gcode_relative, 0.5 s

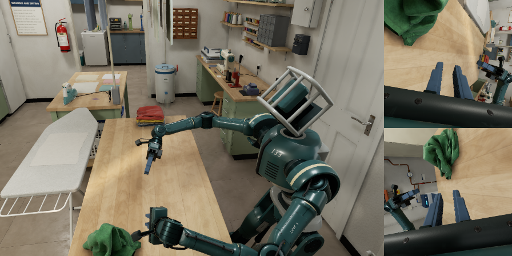R 634 -140 1057, 32 78 -53, 9 -58 -81, 20. L 636 159 1057, 31 -79 -53, -10 -58 81, 20. Base. Camera 623 866 1790, -17 -87 -46, -98 18 2

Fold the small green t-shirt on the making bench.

M100 (base) 0.0 18.6 -0.1
